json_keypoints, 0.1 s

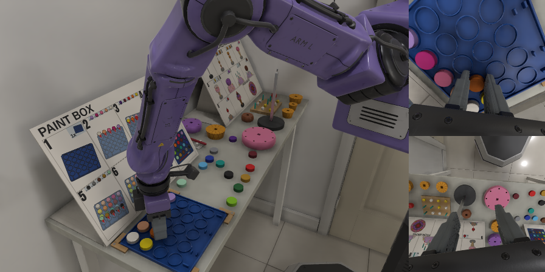R 384 -127 1089, 0 0 -100, -50 87 0, 60. L 348 492 802, 0 0 -100, -87 50 0, 27. Base. Camera -70 778 1335, 60 -63 -50, -73 -69 0
{"right": {"points": [383.9, -127.6, 1208.7, 404.0, -161.7, 1088.6, 364.2, -92.6, 1088.8]}, "left": {"points": [347.5, 491.7, 922.1, 327.5, 503.2, 802.1, 367.8, 479.9, 802.2]}, "base": [0.0, 0.0, 0.000]}

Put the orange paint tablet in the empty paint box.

{"right": {"points": [384.0, -127.3, 1208.9, 404.1, -161.4, 1088.8, 364.3, -92.3, 1089.0]}, "left": {"points": [347.0, 491.7, 920.9, 328.9, 501.9, 800.9, 365.2, 480.9, 801.0]}, "base": [0.0, -0.1, 0.000]}
